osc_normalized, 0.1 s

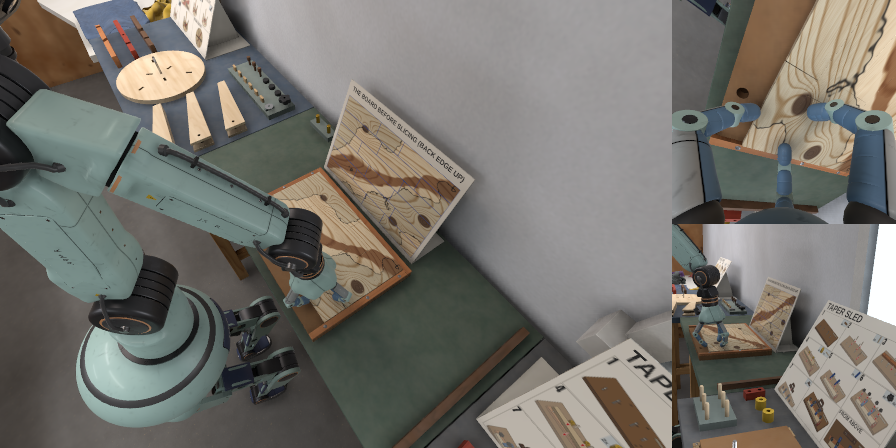R 287 -109 35, 12 2 -99, 98 13 12, 58, tips 0 -37 138, 32 18 138, -31 19 138. Base. Camera 209 -352 693, 23 49 -84, 90 -44 0

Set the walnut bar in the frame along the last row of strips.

[0.026, -0.040, 0.043, 0.000, 0.003, -0.006, 0.19, 0.000, 0.000, 0.000, 0.000, 0.000, 0.000, 0.000, 0.000, 0.000, 0.000, 0.000, 0.000]
